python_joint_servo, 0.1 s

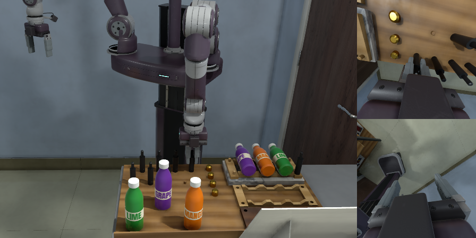R joints 65 17 10 111 0 42 -65, 214 -513 317, 0 0 -100, 0 -100 0, 94. L joints 19 49 27 120 2 -15 11, 287 267 61, -1 0 -100, 52 -86 -1, 19. Torso joints 881. Base. Camera 1273 692 752, -80 -40 -44, -46 89 4
right.servo_j([1.129, 0.305, 0.180, 1.931, 0.000, 0.727, -1.129])
right.gripper.move(0.094)
left.servo_j([0.329, 0.851, 0.472, 2.093, 0.027, -0.263, 0.187])
left.gripper.move(0.019)
torso.move(0.881)
base.move(0.000, 0.000, 0.000)

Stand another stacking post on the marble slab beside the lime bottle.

right.servo_j([1.130, 0.305, 0.180, 1.931, 0.000, 0.726, -1.130])
left.servo_j([0.333, 0.817, 0.469, 2.120, 0.025, -0.256, 0.186])
left.gripper.move(0.000)
